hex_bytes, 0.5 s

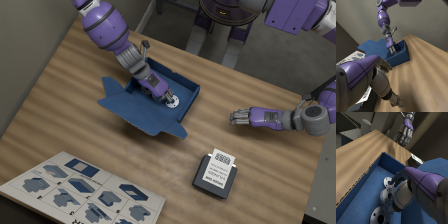R -38 951 368, 1 100 0, 80 -1 -61, 62, tips 15 8 124, 24 85 125, 6 85 126, -10 40 66. L 266 890 242, -26 97 5, 95 26 -19, 89, tips 15 5 124, 21 -99 125, 4 -99 125, -13 -99 122. Base. Camera 1792, -1 96 29, 100 1 0

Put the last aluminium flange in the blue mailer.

7E266D50080080080056F800800800800800800800800800800800800800800800800800800128800800800800800800800800800800800800800800800
